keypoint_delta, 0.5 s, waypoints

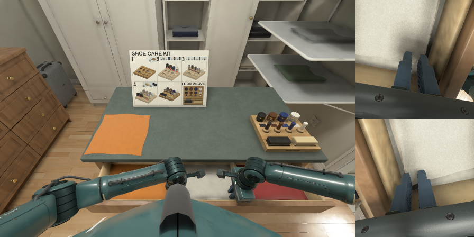R 218 654 225, -10 99 0, 0 0 100, 11. L 13 656 224, 11 99 0, 0 0 -100, 11. Base. Head 0 45. Camera 1427, 0 71 71, 100 0 0

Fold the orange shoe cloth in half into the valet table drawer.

R499419507501501499501501499 L500418507500501500500501500 B500500500 E500500
